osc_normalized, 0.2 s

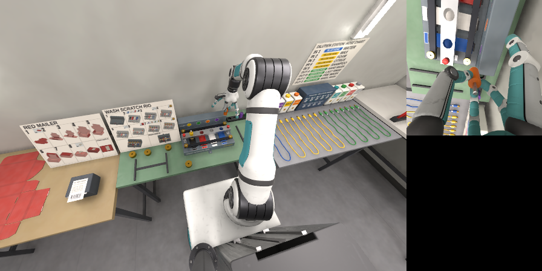R 636 -154 192, 1 9 -100, 72 -69 -5, 21, tips 0 -17 146, 89 -29 145, 11 15 146, -11 15 146, -89 -29 145. Base. Head -14 54. Camera 13 168 837, 56 -14 -81, -25 -97 0

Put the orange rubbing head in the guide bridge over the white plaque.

[-0.156, 0.206, -0.003, -0.005, -0.006, -0.001, 0.92, 0.000, 0.000, 0.000, 0.000, 0.000, 0.000, 0.000, 0.000, 0.000, 0.000, 0.000, 0.000, 0.000, 0.000, 0.000, 0.000, 0.000, 0.000, 0.000, 0.000]
